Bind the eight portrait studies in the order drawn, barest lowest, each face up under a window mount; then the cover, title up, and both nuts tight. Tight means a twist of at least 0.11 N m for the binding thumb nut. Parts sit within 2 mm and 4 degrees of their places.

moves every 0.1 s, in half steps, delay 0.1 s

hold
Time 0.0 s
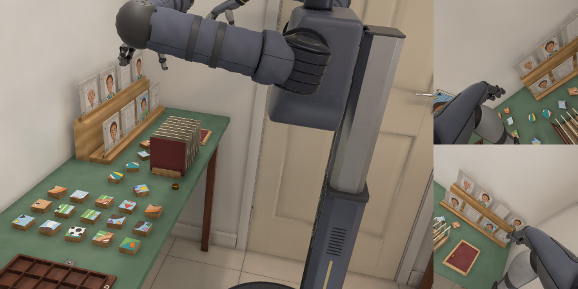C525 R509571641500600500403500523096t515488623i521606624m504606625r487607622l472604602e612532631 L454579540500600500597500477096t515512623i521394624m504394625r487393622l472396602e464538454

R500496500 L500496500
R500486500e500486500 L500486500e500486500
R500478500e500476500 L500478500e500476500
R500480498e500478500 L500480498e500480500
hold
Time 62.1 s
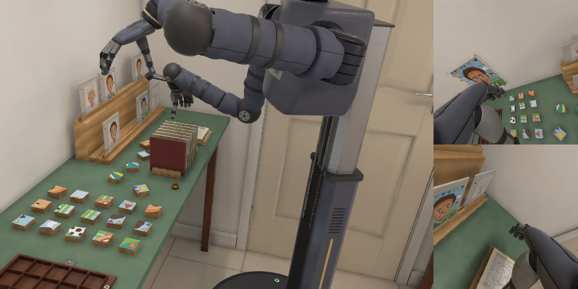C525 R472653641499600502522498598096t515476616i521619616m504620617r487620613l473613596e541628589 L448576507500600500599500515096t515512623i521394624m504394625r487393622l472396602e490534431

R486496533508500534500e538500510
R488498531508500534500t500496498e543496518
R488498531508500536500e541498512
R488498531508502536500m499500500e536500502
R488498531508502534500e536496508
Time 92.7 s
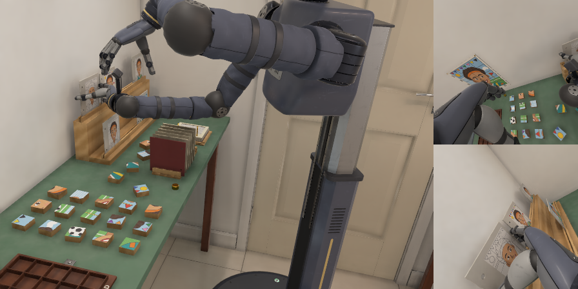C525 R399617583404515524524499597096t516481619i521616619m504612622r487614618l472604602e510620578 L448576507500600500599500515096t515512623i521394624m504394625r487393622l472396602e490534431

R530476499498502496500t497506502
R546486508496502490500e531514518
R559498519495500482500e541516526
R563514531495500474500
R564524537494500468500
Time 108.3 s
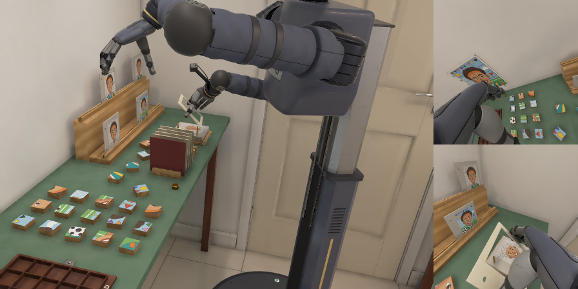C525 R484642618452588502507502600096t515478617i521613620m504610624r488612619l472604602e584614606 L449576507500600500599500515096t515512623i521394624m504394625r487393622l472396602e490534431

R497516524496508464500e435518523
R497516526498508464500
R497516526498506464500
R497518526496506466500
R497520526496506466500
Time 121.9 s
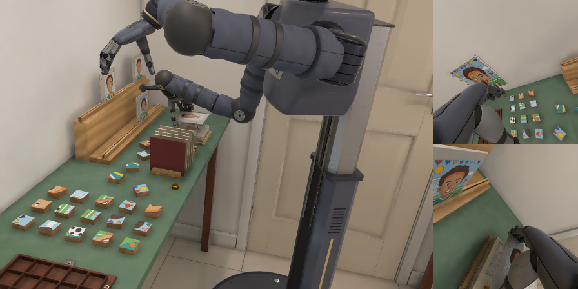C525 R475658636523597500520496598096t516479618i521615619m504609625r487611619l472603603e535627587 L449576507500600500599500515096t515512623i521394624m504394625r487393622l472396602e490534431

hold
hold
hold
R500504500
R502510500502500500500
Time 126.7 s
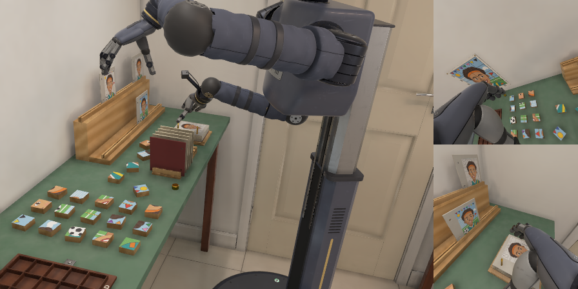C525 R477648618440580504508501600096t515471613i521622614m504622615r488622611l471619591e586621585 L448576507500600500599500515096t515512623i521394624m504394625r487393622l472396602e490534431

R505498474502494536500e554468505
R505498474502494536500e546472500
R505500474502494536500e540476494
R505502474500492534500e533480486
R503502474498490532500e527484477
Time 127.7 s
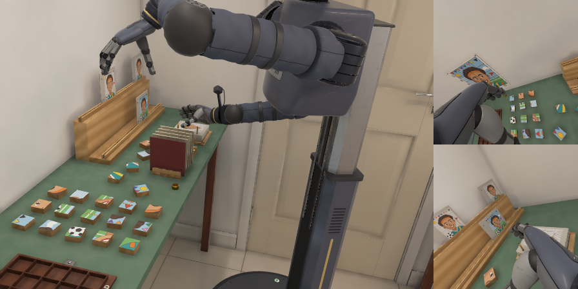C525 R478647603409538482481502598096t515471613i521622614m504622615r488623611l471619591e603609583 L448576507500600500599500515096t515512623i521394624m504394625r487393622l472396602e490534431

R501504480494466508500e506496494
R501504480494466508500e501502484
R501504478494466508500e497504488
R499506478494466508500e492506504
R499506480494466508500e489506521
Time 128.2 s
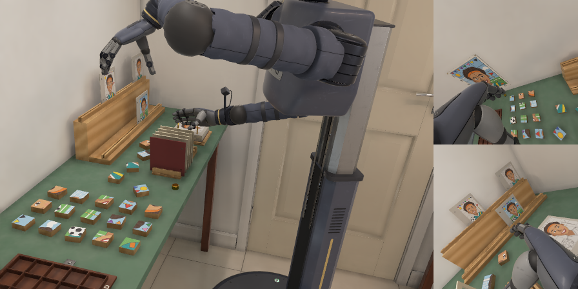C525 R478647596418529451450505587096t515471613i521622614m504622615r488623611l471619591e603610582 L448576507500600500599500515096t515512623i521394624m504394625r487393622l472396602e490534431

R499508480494466508500e486504535
R499506480494466508500e484502547
R499506480494466508500e479502553
R497508478494466508500e475502559
R497508478494466508500e469502559
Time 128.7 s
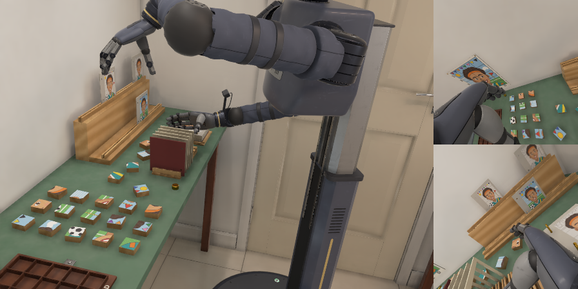C525 R479649590436519426425506566096t515471613i521622614m504622615r488623611l471619591e598610594 L449576507500600500599500515096t515512623i521394624m504394625r487393622l472396602e490534431

R497508478494466508500
R497510478494466508500
R497510478494466508500
R497508478494466508500
R497506482496470506500
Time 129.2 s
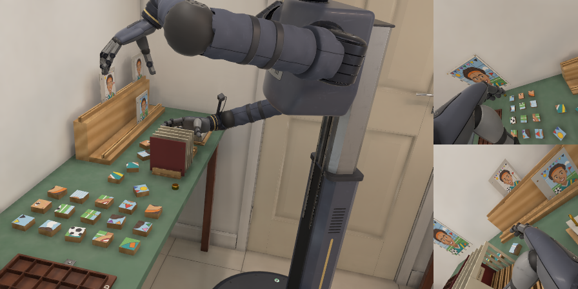C525 R479651583462510408408502538096t515471613i521622614m504622615r488623611l471619591e587613606 L448576507500600500599500515096t515512623i521394624m504394625r487393622l472396602e490534431

R499506486498478504500
R500504492498488502500
hold
hold
R497504484
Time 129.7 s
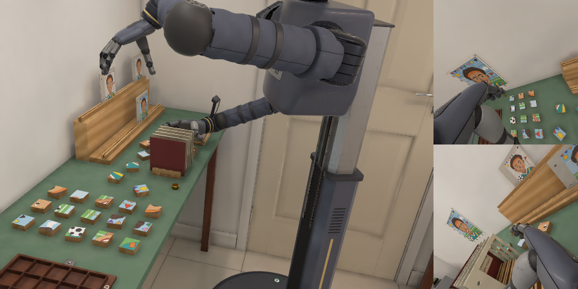C525 R479652580475507403403500525096t515471613i521622614m504622615r488623611l471619591e583614609 L448576507500600500599500515096t515512623i521394624m504394625r487393622l472396602e490534431

R494508468500498500500
R492508464
R492506468
R493506472
R495504480
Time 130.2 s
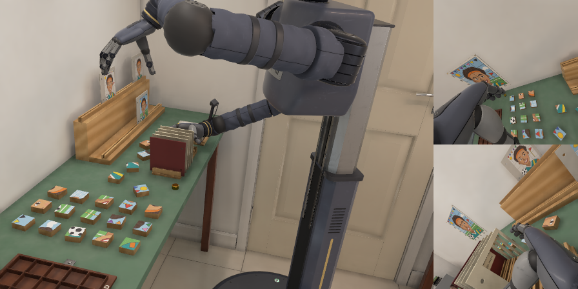C525 R477654572476507403403500524096t515471613i521622614m504622615r488623611l471619591e581616606 L448576507500600500599500515096t515512623i521394624m504394625r487393622l472396602e490534431

R498502490
R500500496
hold
Rt500504503i500497503m500496503r500496503l500498502
Rt500505503i500496503l501497503
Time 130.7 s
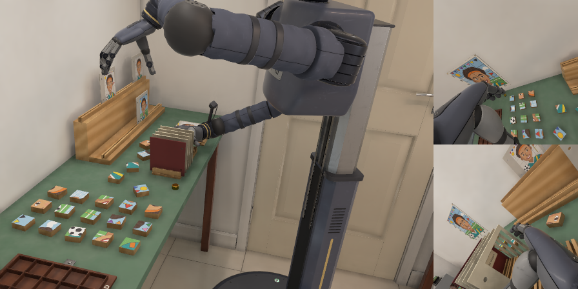C525 R477654570476507403403500524096t515472614i521621614m504621615r488622612l471618591e581616605 L448576507500600500599500515096t515512623i521394624m504394625r487393622l472396602e490534431

Ri500495504m500495504r500496503
Ri500494503m500495503r500495503l500496503
Rt500501501i500495503m500495503r500496503l500496504
Rt500502501i500495503m500495503r500496503l500496503
Rt500503502i500501500m500496503r500496503l500496504
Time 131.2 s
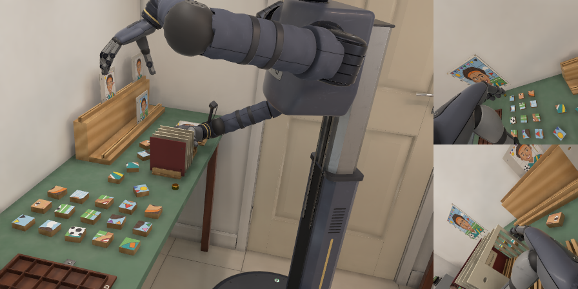C525 R477654570476507403403500524096t515477617i521615619m504614621r488615617l472612596e581616605 L448576507500600500599500515096t515512623i521394624m504394625r487393622l472396602e490534431

Rt500501500m500496503r500495503l500495504
Rt500502501i500498501m500500499r500499500l500495504
Rt500506502i499495502m500500499r500498501
Rt500510504i499493503m500499499r500497501
R500498500m500497500r500497501
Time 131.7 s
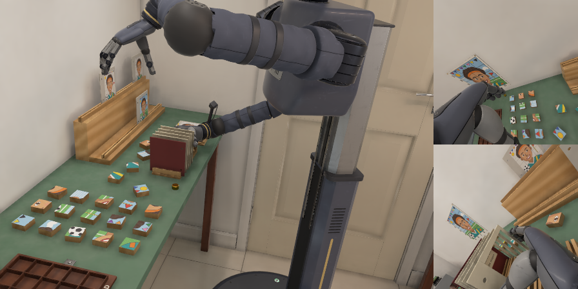C525 R477655570476507403403500524096t515480618i521615619m504613621r488614618l472606601e581616605 L448576507500600500599500515096t515512623i521394624m504394625r487393622l472396602e490534431

R500496504498500502500t500508503i500493503m500495501r500496501
R502492506496500502500e502502492
R502480506r500497501
R502470504498500500500t498508502r500498501
R502468510
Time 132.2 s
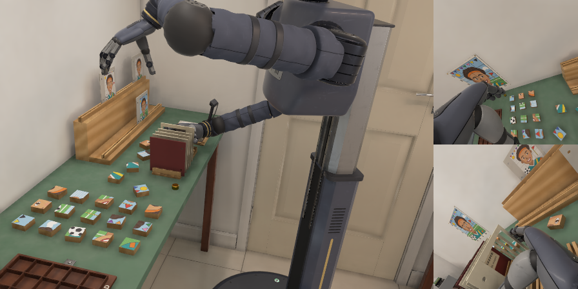C525 R477650571476505403403500524096t516480619i521614619m504612621r488613618l472606601e583615605 L448576507500600500599500515096t515512623i521394624m504394625r487393622l472396602e490534431

R505470518500502500500
R507472530502508498500
R510474539502514496500t497506502i501492503r500496501
R510480537504524496500
R511486529506530494500
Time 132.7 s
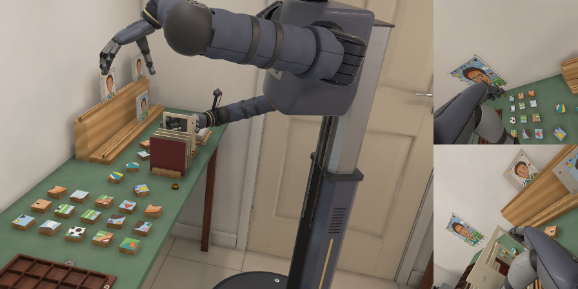C525 R479643580465507406406502535096t515480619i521614619m504612622r487614618l472606601e590610608 L448576507500600500599500515096t515512623i521394624m504394625r487393622l472396602e490534431

R509488524506534492500r501498501
R507490524506534492500e546488460
R507490524506534492500
R507488524506536492500
R509490522506536492500
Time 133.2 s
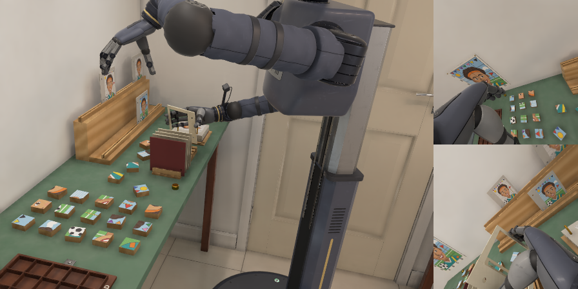C525 R480641587438517423423505563096t515480619i522614619m504612622r488614618l472606601e602606598 L448576507500600500599500515096t515512623i521394624m504394625r487393622l472396602e490534431

R507490522506534492500r500496501
R505488522506534492500
R505490522506534492500
R505490522506534492500i499493503r500498501
R505490522506534492500
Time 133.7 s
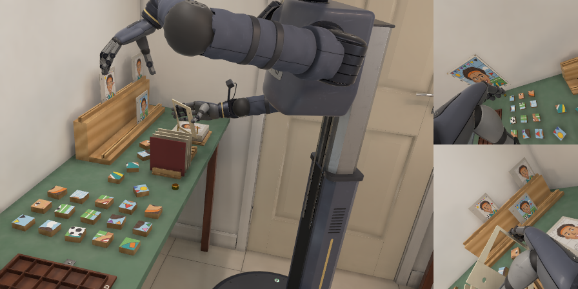C525 R480638595419526448447505585096t515480619i522614619m504612622r488614618l472606601e608604588 L448576507500600500599500515096t515512623i521394624m504394625r487393622l472396602e490534431

R505492522506536492500
R503494522506536490500t499506502r500497501
R503494522506534490500e496510464
R503496522506534492500e491512472
R503496524506534490500e487514487
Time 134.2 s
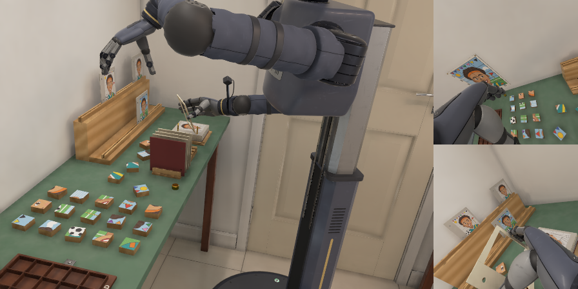C525 R481637602409536479478503598096t515480619i521614620m504612622r488614618l472606601e608606578 L448576507500600500599500515096t515512623i521394624m504394625r487393622l472396602e490534431

R501498524507530488500e484514505
R501500526505526482500e481516521
R501500528503522474500
R501504528500516468500
R499506528498510466500
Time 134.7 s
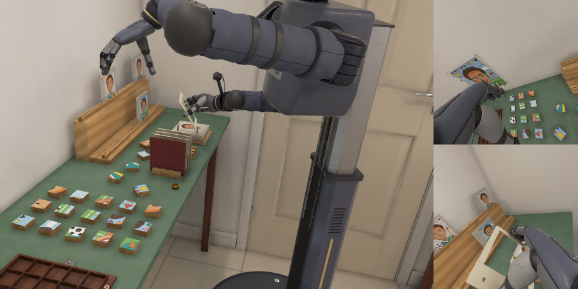C525 R482638611416554501502500600096t515480619i521614620m504612622r488614618l472606601e602610583 L449576507500600500599500515096t515512623i521394624m504394625r487393622l472396602e490534431

R499506528498508466500
R501508528498506464500t500505502m500495502e458518548
R499510526496506464500e452518548
R499512528496508464500e446522539
R499516528498508464500e442522533
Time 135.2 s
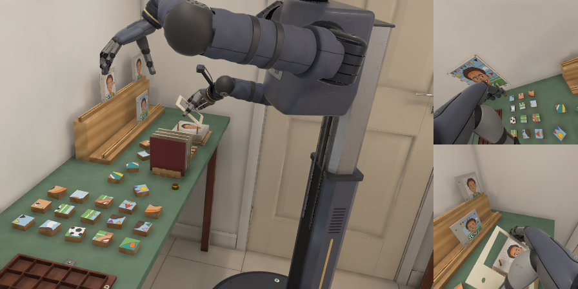C525 R483641618438579504509502600096t515479619i521613620m504611623r488613618l472606601e590615595 L449575507500600500599500515096t515512623i521394624m504394625r487393622l472396602e490534431

R499516528498506464500
R497516528498506464500t499507502i500494502m500497500r499498501
R497518528496506464500
R497518528496508464500
R499520528498508464500
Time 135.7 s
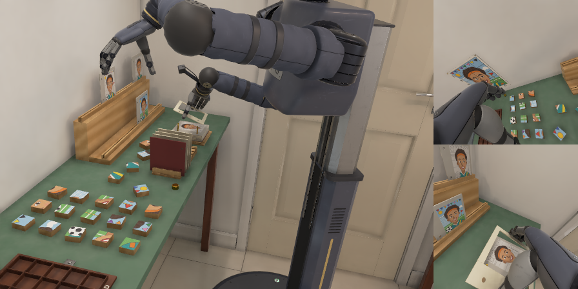C525 R483647626468595504516501599096t516480619i521614620m504612622r487613618l472606601e573620602 L449576507500600500599500515096t515512623i521394624m504394625r487393622l472396602e490534431

R497520528498506464500t498505501m500496501r501497501e439504529
R497522528498506466500e440500531
R497524526498506468500
R497526522497506472500
R499524514497504480500
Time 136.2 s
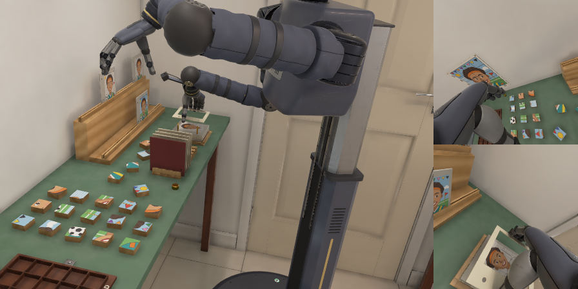C525 R484654633499600503521497598096t515480619i521614620m504612622r488613618l472606601e558621608 L448576507500600500599500515096t515512623i521394624m504394625r487393622l472396602e490534431

R500520508498502490500
hold
R500502500
hold
hold
R502506498502500506500
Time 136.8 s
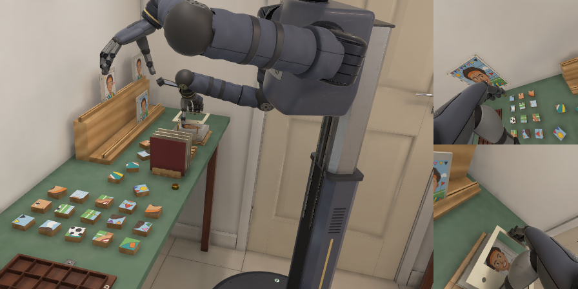C525 R484656634504600502522497598096t515480619i521614620m504612622r488613618l472606601e557621608 L449576507500600500599500515096t515512623i521394624m504394625r487393622l472396602e490534431

R502512498502500510500
R502514498500500508500
R500514500
R500516500
R500516500t497505502i501492503m501495501r500496501
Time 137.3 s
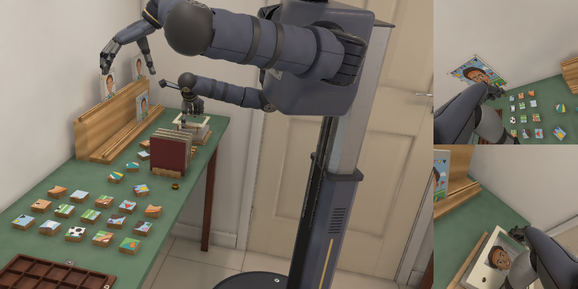C525 R484660634498600502522498597096t515480619i521614620m504612622r488613618l472606601e559622606 L449576507500600500599500515096t515512623i521394624m504394625r487393622l472396602e490534431

hold
hold
Ri500494503m500497501r500498501
hold
R500502500
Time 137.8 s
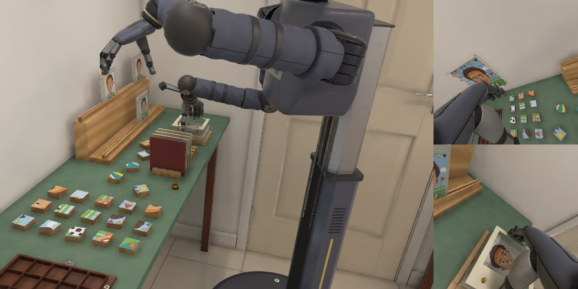C525 R484661634498600502522498597096t515479619i522614620m504612622r488613618l472606601e560622606 L448576507500600500599500515096t515512623i521394624m504394625r487393622l472396602e490534431

R500506500
R500512500
R500514500
R500514498t498505501i500495501
R500508498t500502500i500498500m500499500r500499500
